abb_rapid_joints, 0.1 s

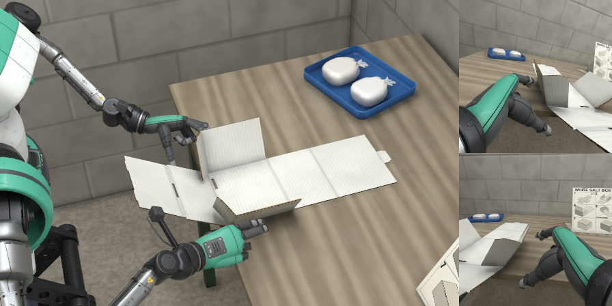R joints -5 68 -13 132 4 -25 97, 485 -180 67, 43 59 -69, 90 -18 40, 96, tips 16 -12 123, 24 105 125, 7 107 125, -10 40 66, -21 39 59. L joints 65 79 -95 128 -41 -28 167, 467 140 39, 35 -75 -55, -93 -24 -26, 96, tips 15 12 123, 23 -106 124, 6 -106 125, -10 -41 66, -21 -40 59. Torso joints 230. Base. Camera 239 -1237 1253, 17 73 -66, 96 -27 -5
T_ROB_R: MoveAbsJ [-4.6,68.1,-12.5,131.6,3.9,-24.7,96.6], vmax, fine, tool0;
T_ROB_R: g_MoveTo 96.0;
T_ROB_R: Set_thumb [15.5,-12.3,123.0];
T_ROB_R: Set_index [23.6,104.7,124.7];
T_ROB_R: Set_middle [6.6,106.5,125.2];
T_ROB_R: Set_ring [-9.6,39.9,65.7];
T_ROB_R: Set_little [-21.1,38.7,59.2];
T_ROB_L: MoveAbsJ [64.9,78.5,-95.4,128.4,-41.4,-27.8,166.6], vmax, fine, tool0;
T_ROB_L: g_MoveTo 96.0;
T_ROB_L: Set_thumb [15.2,12.2,123.0];
T_ROB_L: Set_index [23.4,-106.3,123.9];
T_ROB_L: Set_middle [6.2,-106.3,125.2];
T_ROB_L: Set_ring [-9.8,-40.6,65.6];
T_ROB_L: Set_little [-21.5,-39.5,59.2];
Set_torso [230.2];
Set_base [0.0,0.0,0.0];

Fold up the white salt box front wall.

T_ROB_R: MoveAbsJ [-7.4,63.2,-13.8,127.4,4.7,-15.1,99.1], vmax, fine, tool0;
T_ROB_R: Set_thumb [15.5,-12.5,123.4];
T_ROB_R: Set_index [23.6,105.5,124.5];
T_ROB_R: Set_middle [6.6,106.3,125.6];
T_ROB_R: Set_ring [-9.6,39.9,65.8];
T_ROB_R: Set_little [-20.7,39.3,58.7];
T_ROB_L: MoveAbsJ [64.9,78.5,-95.4,128.3,-41.5,-27.8,166.7], vmax, fine, tool0;
T_ROB_L: Set_thumb [15.2,12.1,123.1];
T_ROB_L: Set_index [23.6,-106.0,124.8];
T_ROB_L: Set_middle [6.2,-106.4,125.2];
T_ROB_L: Set_ring [-9.8,-40.6,65.1];
T_ROB_L: Set_little [-20.9,-39.6,58.6];
Set_base [-0.1,0.0,0.0];
